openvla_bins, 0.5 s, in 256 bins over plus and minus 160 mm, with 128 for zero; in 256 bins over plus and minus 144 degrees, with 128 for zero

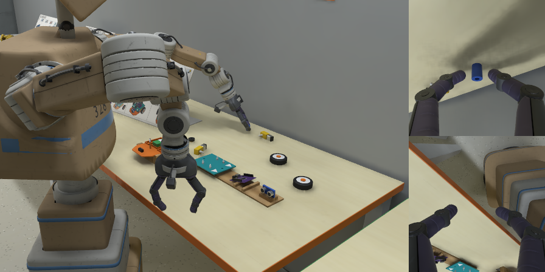R -62 164 928, 0 86 51, -99 -5 9, 55, tips 0 -37 146, 0 35 147. L 181 -44 1660, 52 80 31, 3 -38 92, 32, tips 0 24 146, 0 -24 147. Base. Camera 613, 1 -92 -38

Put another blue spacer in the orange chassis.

128 128 128 128 128 128 113 128 128 128 128 128 128 129 128 128 128 128 128 32 128 123 128 128 133 128 128 128 128
